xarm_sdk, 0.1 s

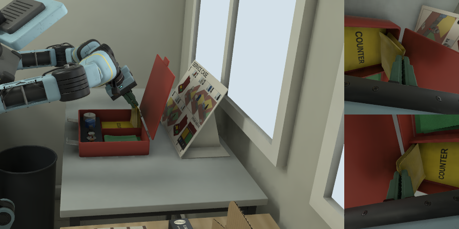R 644 6 969, 58 14 -80, -81 2 -58, 3. L 646 91 968, 57 -17 -80, 81 -3 59, 3. Base. Camera 363 -1547 1533, 25 90 -36, 97 -25 7
right.set_servo_cartesian([643.7, 6.1, 968.6, -144.0, 7.2, -86.5])
right.set_gripper_position(27)
left.set_servo_cartesian([646.4, 90.5, 967.8, 143.9, 7.0, 83.0])
left.set_gripper_position(23)
base.move(0.0, 0.0, 0.0)

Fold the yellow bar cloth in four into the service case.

right.set_servo_cartesian([645.9, 8.3, 967.5, -143.9, 7.2, -86.5])
right.set_gripper_position(13)
left.set_servo_cartesian([647.7, 92.3, 967.8, 143.8, 6.9, 82.9])
left.set_gripper_position(8)
base.move(0.1, 0.0, 0.0)
